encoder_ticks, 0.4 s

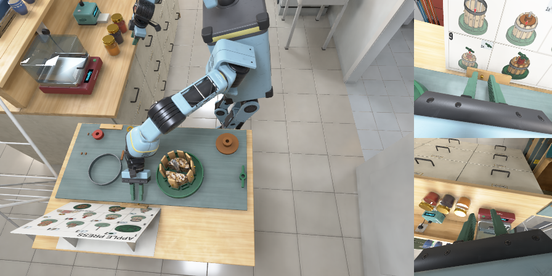R joints 132 23 -113 110 77 -75 73, 510 -99 242, 53 -12 -84, -19 95 -26, 34. L joints -56 135 10 83 62 -61 -39, 449 666 50, 4 82 -58, 100 -6 -2, 24. Torso joints 492. Base. Camera 102 893 1051, 4 -45 -89, -100 0 -4
3547,2311,761,3300,2923,1192,2875,34,1412,3580,2162,2993,2755,1349,1602,24,492,0,0,2048

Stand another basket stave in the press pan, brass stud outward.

3548,2311,761,3301,2923,1192,2875,34,1368,3580,2171,2953,2752,1373,1605,24,492,0,0,2048
